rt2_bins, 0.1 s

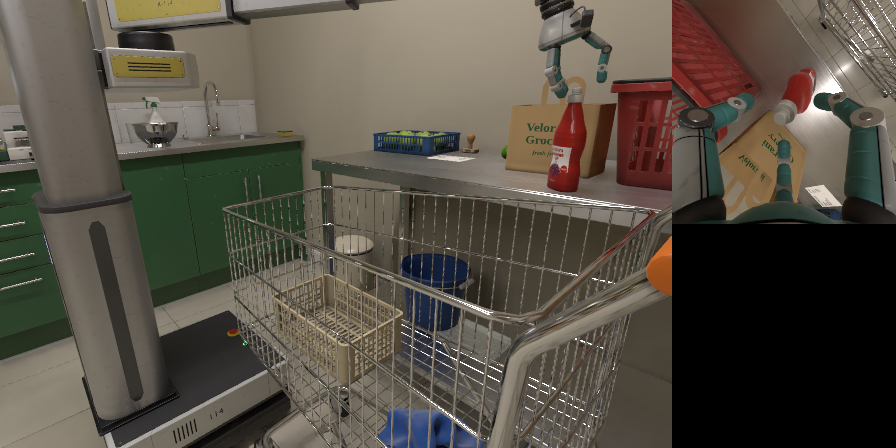R 650 -893 1131, 19 -28 -94, -25 91 -32, 76, tips 0 -46 147, 40 23 147, -40 23 147. Camera -302 -1211 1112, 61 73 -31, 76 -65 -3

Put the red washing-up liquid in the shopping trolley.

0 128 128 122 126 127 128 118 128 128 128 128 128 128 128 128 128
